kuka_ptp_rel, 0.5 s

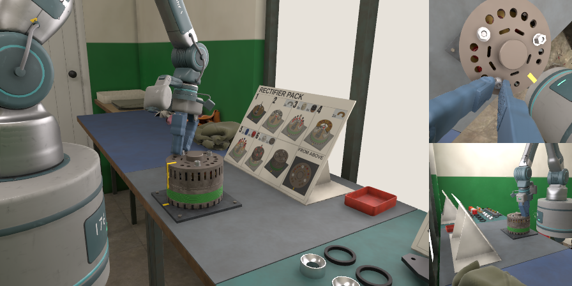R joints -42 31 123 -4 41 -96, 324 248 133, -16 -20 -97, -60 -75 26, 11. Torso joints 255. Camera 328 -632 399, 10 96 -27, 99 -11 0

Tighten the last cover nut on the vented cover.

PTP_REL {A1 2.53, A2 0.29, A3 -0.59, A4 6.91, A5 0.46, A6 11.66}
GRIP(8.2)
